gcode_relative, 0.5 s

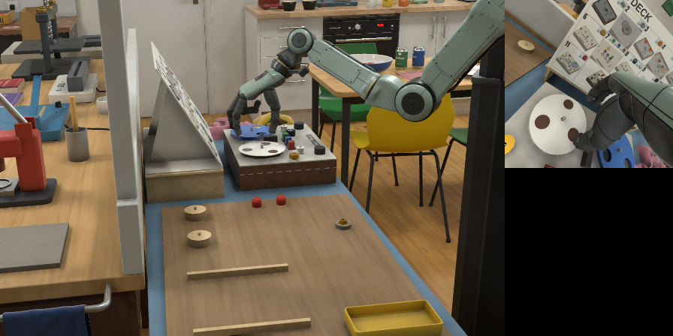R 149 -652 137, 1 -4 -100, 55 -84 4, 74, tips 20 12 149, 30 105 150, 8 105 150, -13 49 80. Base. Camera 1725 138 656, -84 -43 -34, -45 89 -2

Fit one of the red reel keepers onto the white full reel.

G91 G1 X93.3 Y68.0 Z-0.6 A0.3 B0.1 C-3.1 S37.8
M100 (thumb) 0.0 12.5 0.1
M100 (index) 0.0 -17.4 0.1
M100 (middle) -0.4 -17.1 0.1
